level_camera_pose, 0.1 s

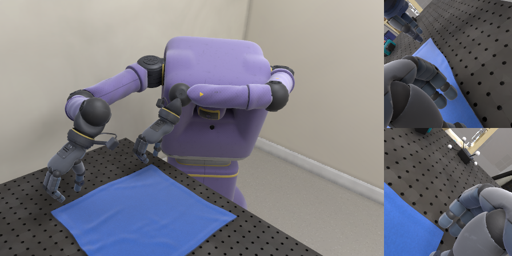R -260 498 618, 1 100 1, -68 1 -73, 31, tips 17 17 105, 26 64 107, 7 64 107. L -86 502 814, -1 100 1, 68 0 74, 31, tips 17 -17 105, 26 -63 107, 7 -63 107. Camera 1277, 4 44 90, 100 -8 0
R435625405501600501432501427031t500500500i500500500m500500500 L479626453499600501568500574031t500500500i500500500m500500500

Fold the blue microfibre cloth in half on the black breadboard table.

R436623406501600501432501427031t500499500i500500501m500500501 L480624452499600501568500574030i500500501m500500501
